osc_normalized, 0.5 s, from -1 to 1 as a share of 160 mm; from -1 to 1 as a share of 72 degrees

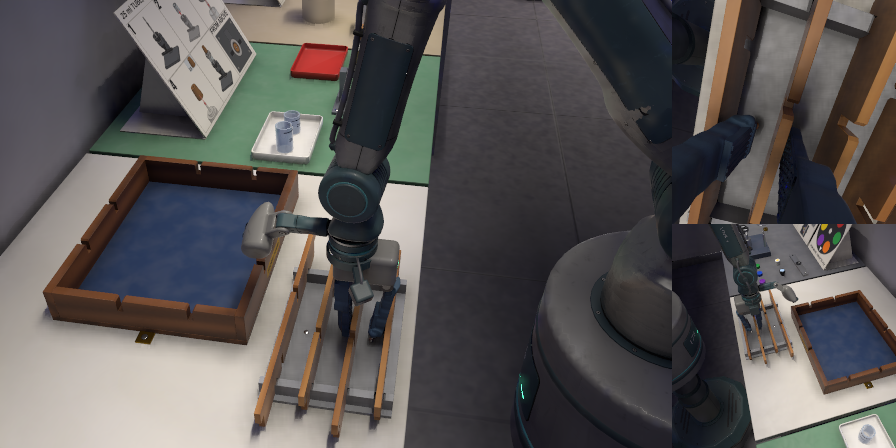R 418 13 886, 0 0 -100, 99 15 0, 26. Camera 242 648 1597, 23 -74 -63, -95 -31 1

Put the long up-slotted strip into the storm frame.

[-0.003, 0.004, 0.000, 0.000, 0.000, 0.000, 0.95]
